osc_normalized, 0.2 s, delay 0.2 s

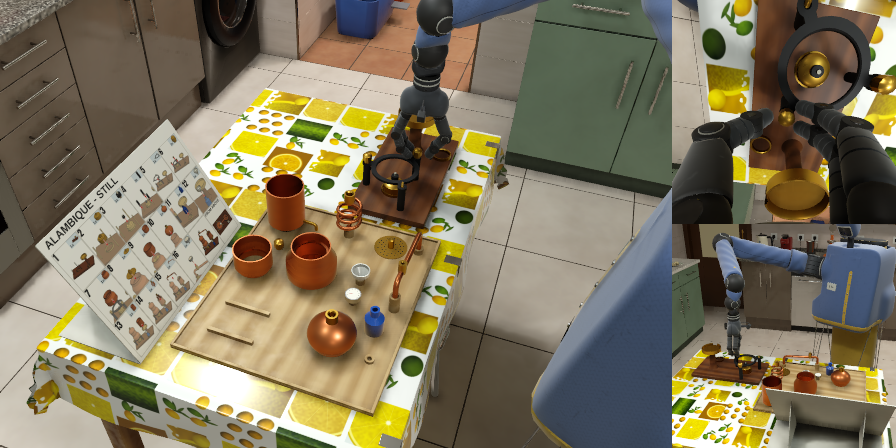R 745 -274 111, 0 0 -100, 87 50 0, 27, tips 0 -26 176, 15 24 178, -15 24 178. Base. Camera -27 792 1046, 52 -53 -67, -71 -71 0

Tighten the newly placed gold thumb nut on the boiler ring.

[0.001, 0.001, -0.003, 0.003, 0.002, 0.523, 0.64, 0.000, 0.000, 0.000, 0.000, 0.000, 0.000, 0.000, 0.000, 0.000, 0.000, 0.000, 0.000]
